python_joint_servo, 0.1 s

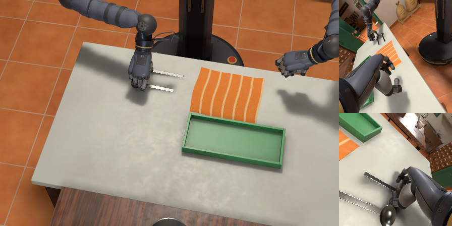R joints 72 41 -80 113 41 -85 77, 545 -135 20, 0 0 -100, 100 -10 0, 16, tips 17 26 107, 17 69 108, 6 44 74, -10 40 66, -21 39 60. L joints 67 66 -60 82 118 -93 -81, 487 366 76, -1 -3 -100, 12 99 -3, 16, tips 17 -25 106, 17 -69 108, 6 -43 74, -10 -40 66, -22 -39 59. Torso joints 629. Base. Camera 1687 90 1616, -54 -7 -84, -11 99 -1
right.servo_j([1.260, 0.715, -1.402, 1.980, 0.714, -1.477, 1.348])
right.gripper.move(0.016)
right.move_thumb(0.017, 0.026, 0.107)
right.move_index(0.017, 0.069, 0.108)
right.move_middle(0.006, 0.044, 0.074)
right.move_ring(-0.010, 0.040, 0.066)
right.move_little(-0.021, 0.039, 0.060)
left.servo_j([1.172, 1.158, -1.043, 1.427, 2.067, -1.617, -1.414])
left.gripper.move(0.016)
left.move_thumb(0.017, -0.025, 0.106)
left.move_index(0.017, -0.069, 0.108)
left.move_middle(0.006, -0.043, 0.074)
left.move_ring(-0.010, -0.040, 0.066)
left.move_little(-0.022, -0.039, 0.059)
torso.move(0.629)
base.move(0.000, 0.000, 0.000)

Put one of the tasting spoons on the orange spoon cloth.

right.servo_j([1.251, 0.714, -1.406, 1.976, 0.704, -1.469, 1.351])
right.move_thumb(0.017, 0.025, 0.107)
right.move_index(0.017, 0.069, 0.107)
right.move_middle(0.006, 0.044, 0.075)
right.move_ring(-0.010, 0.041, 0.066)
left.servo_j([1.172, 1.158, -1.044, 1.430, 2.064, -1.617, -1.410])
left.move_thumb(0.017, -0.025, 0.107)
left.move_little(-0.021, -0.039, 0.060)
